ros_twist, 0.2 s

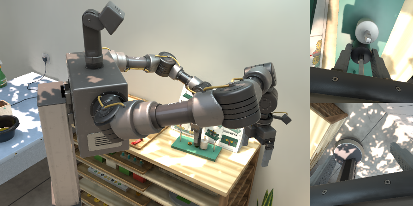R 533 -353 373, 0 0 -100, 0 -100 0, 110. L 583 173 70, 0 0 -100, -72 -69 0, 37. Base. Camera -66 -1075 1029, 27 84 -47, 95 -30 2

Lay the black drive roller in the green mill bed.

right_twist: {linear: {x: 0.000, y: 0.000, z: 0.000}, angular: {x: 0.00, y: 0.00, z: 0.00}}
right_gripper: {position: 0.110}
left_twist: {linear: {x: 0.000, y: -0.003, z: -0.017}, angular: {x: 0.00, y: 0.00, z: 0.00}}
left_gripper: {position: 0.027}
cmd_vel: {linear: {x: 0.000, y: 0.000}, angular: {z: 0.00}}
